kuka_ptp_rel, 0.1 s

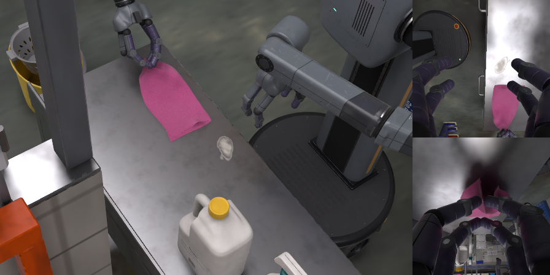R joints 77 81 -97 89 -49 70 -6, 558 -332 915, 0 65 -76, -100 2 2, 2, tips 22 -7 172, 22 14 173, -22 5 176, -22 -7 176. L joints 99 48 -91 119 -82 92 71, 425 60 1040, 0 0 -100, 100 -2 0, 99, tips 22 59 176, 22 -59 176, -22 -59 176, -22 59 176. Torso joints 635. Camera 1271 787 2453, -37 -43 -82, -82 58 7

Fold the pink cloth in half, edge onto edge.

R: PTP_REL {A1 -0.27, A2 -0.41, A3 -0.05, A4 -0.67, A5 0.17, A6 -0.08, A7 -0.44}
R: GRIP(0.0)
L: PTP_REL {A1 0.02, A2 0.03, A3 0.02, A4 0.08, A5 0.01, A6 0.00, A7 0.05}
L: GRIP(99.9)
